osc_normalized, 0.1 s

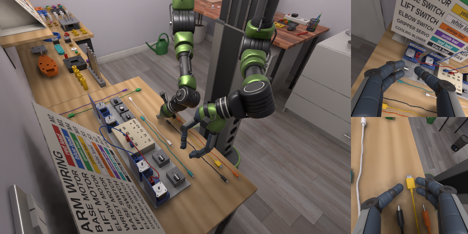R 311 -7 821, -29 -61 -74, -96 12 27, 25, tips 0 -21 145, 12 21 147, -12 21 147. L 464 339 1017, 59 -2 -81, 25 -94 21, 19, tips 0 18 145, 12 -18 146, -12 -17 146. Base. Camera 722 606 1502, -43 -57 -70, -81 59 2

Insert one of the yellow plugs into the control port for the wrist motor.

[0.000, 0.000, 0.000, 0.000, 0.000, 0.000, 0.60, 0.000, 0.012, 0.002, 0.000, -0.013, 0.000, 0.000, -0.013, 0.000, 0.000, -0.002, 0.001, 0.000, 0.000, 0.000, 0.70, 0.000, 0.000, 0.000, 0.000, 0.000, 0.000, 0.000, 0.000, 0.000, 0.000, 0.000, 0.000]
